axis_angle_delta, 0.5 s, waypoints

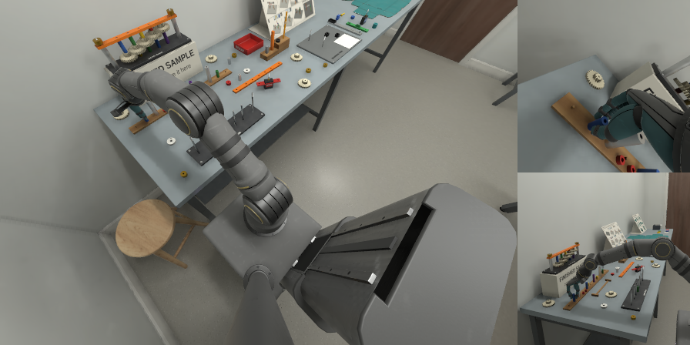R 665 65 37, 0 0 -100, 100 0 0, 10, tips 12 28 105, 20 50 106, 6 51 106. Base. Camera -17 114 551, 31 -32 -90, -72 -69 0

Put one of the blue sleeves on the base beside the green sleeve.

rotation: 0.05 0.04 1.00 0.5; gripper: 0.0; thumb: 0.1 1.3 -0.5; index: -0.2 -0.7 -0.3; middle: -0.1 -0.6 -0.2
base: 0.0 0.0 0.0
